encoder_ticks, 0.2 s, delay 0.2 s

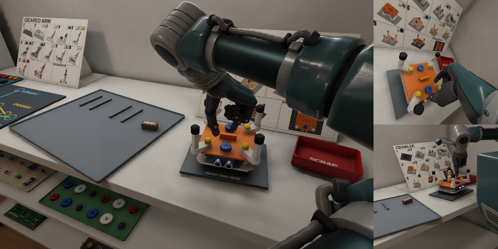R joints 107 28 -90 111 71 -101 102, 517 -16 122, 1 1 -100, 93 -37 0, 17, tips 14 24 124, 15 68 125, 7 44 67, -10 42 58, -22 40 53. Torso joints 556. Camera 171 -230 377, 62 59 -53, 68 -73 -1
3269,2365,1027,3312,2853,903,3204,17,14,24,124,15,68,125,7,44,67,-10,42,58,-22,40,53,556

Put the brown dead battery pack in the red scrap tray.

3289,2284,1075,3243,2875,941,3078,17,15,24,124,15,69,125,6,44,74,-10,41,64,-21,39,59,556
